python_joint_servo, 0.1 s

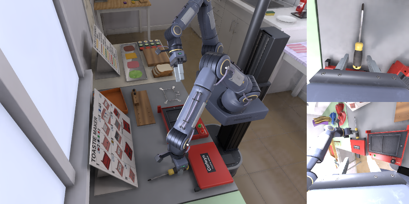R joints -33 24 4 98 26 46 20, 389 128 1136, 0 71 -71, 0 -71 -71, 56. L joints -1 47 -46 83 17 53 -33, 475 435 869, -6 -1 -100, 13 -99 0, 56. Torso joints 525. Base. Camera 661 840 1691, -14 -71 -69, -98 20 -1
right.servo_j([-0.569, 0.416, 0.071, 1.703, 0.447, 0.808, 0.351])
right.gripper.move(0.056)
left.servo_j([-0.024, 0.829, -0.809, 1.451, 0.301, 0.924, -0.578])
left.gripper.move(0.056)
torso.move(0.525)
base.move(0.000, 0.000, 0.000)

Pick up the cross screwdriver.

right.servo_j([-0.570, 0.415, 0.071, 1.701, 0.445, 0.811, 0.353])
left.servo_j([-0.016, 0.861, -0.813, 1.454, 0.334, 0.896, -0.597])
torso.move(0.524)
